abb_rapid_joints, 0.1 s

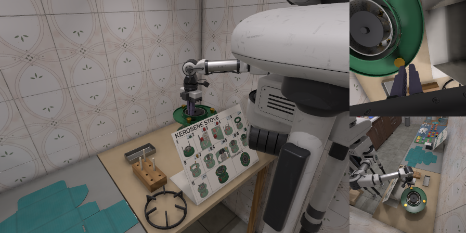R joints 69 106 -89 108 -74 85 -52, 699 -111 239, 0 0 -100, -100 0 0, 7. Torso joints 657. Base. Camera 21 462 671, 73 -51 -45, -59 -80 -5
MoveAbsJ [69.1,106.4,-89.1,108.3,-74.1,85.4,-51.5], vmax, fine, tool0;
g_MoveTo 6.8;
Set_torso [657.1];
Set_base [0.0,0.0,0.0];

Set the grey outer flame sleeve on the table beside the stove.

MoveAbsJ [73.2,105.9,-89.0,105.3,-74.4,86.6,-58.3], vmax, fine, tool0;
g_MoveTo 8.4;
